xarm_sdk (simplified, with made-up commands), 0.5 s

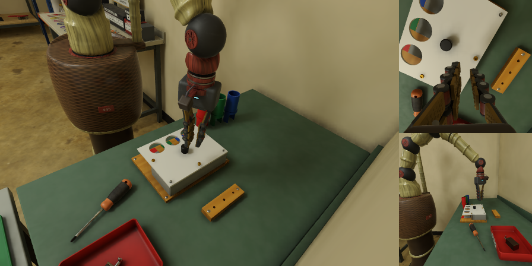R 619 212 168, -1 -1 -100, 68 73 -1, 15. Base. Camera 1033 9 581, -68 36 -64, 40 91 9
arm.set_servo_cartesian([619.0, 212.3, 167.6, -179.2, -0.2, 136.8])
arm.set_gripper_position(99)
base.move(0.0, 0.0, 0.0)

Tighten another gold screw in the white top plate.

arm.set_servo_cartesian([628.7, 234.9, 93.5, -179.8, -0.5, 163.3])
base.move(0.2, -0.1, 0.0)
